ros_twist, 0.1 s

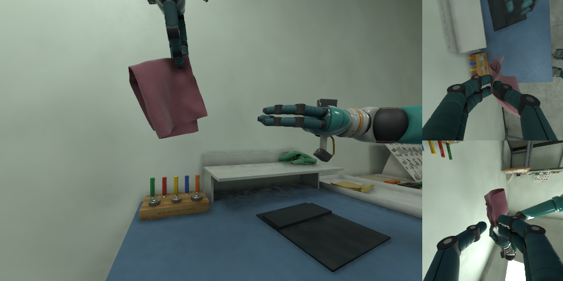R 501 -123 1154, 6 100 8, -100 6 -2, 19, tips 0 -19 145, 12 17 147, -12 17 147. L 501 68 1277, 34 -9 -93, -94 -9 -34, 0, tips 0 8 145, 12 -8 147, -12 -7 147. Base. Head 0 0. Camera 198 0 1106, 100 0 0, 0 -100 0

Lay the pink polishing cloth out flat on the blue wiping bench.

right_twist: {linear: {x: -0.026, y: 0.099, z: -0.035}, angular: {x: 0.45, y: -0.02, z: -0.22}}
right_gripper: {position: 0.010}
right_thumb: {thumb_x: 0.000, thumb_y: 0.062, thumb_z: -0.010}
right_index: {index_x: 0.000, index_y: -0.051, index_z: -0.010}
right_middle: {middle_x: 0.000, middle_y: -0.049, middle_z: -0.010}
left_twist: {linear: {x: 0.000, y: 0.000, z: 0.000}, angular: {x: 0.00, y: 0.00, z: 0.00}}
left_gripper: {position: 0.000}
left_thumb: {thumb_x: 0.000, thumb_y: 0.000, thumb_z: 0.000}
left_index: {index_x: 0.000, index_y: 0.000, index_z: 0.000}
left_middle: {middle_x: 0.000, middle_y: 0.000, middle_z: 0.000}
cmd_vel: {linear: {x: 0.000, y: 0.000}, angular: {z: 0.00}}
head: {pan: 0.00, tilt: 0.00}
